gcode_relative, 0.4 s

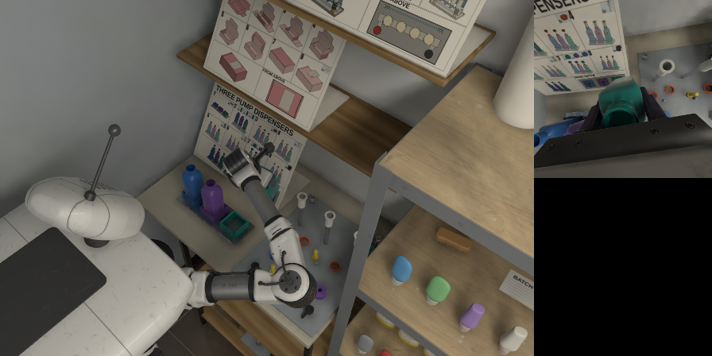R 704 53 242, 53 9 -85, 12 -99 -2, 56. Base. Camera 5 -603 1423, 46 43 -78, 67 -74 -1

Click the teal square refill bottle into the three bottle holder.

G91 G1 X-63.7 Y43.5 Z-48.9 A-2.8 B14.7 C-5.2 S45.6
